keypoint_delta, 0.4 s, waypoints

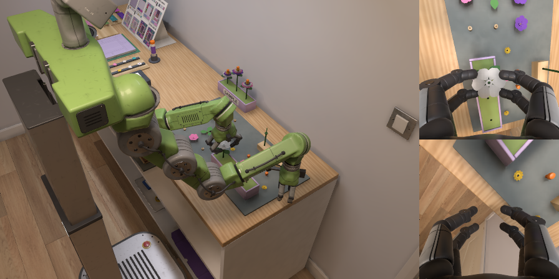R 284 1094 858, 0 100 0, 19 0 98, 40, tips 18 -28 147, 18 28 146, -18 28 147, -18 -28 146. L 63 1056 1066, 5 97 25, 90 -16 42, 33, tips 18 22 130, 18 -26 131, -18 -23 130, -18 25 131. Base. Camera 1180, 0 69 72, 100 0 0

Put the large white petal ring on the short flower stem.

R500500500499500495501500504t500501500i500500500m500500500r500500500 L500503500496501498504500501t500500500i500503499m500500500r500497500 B500500500
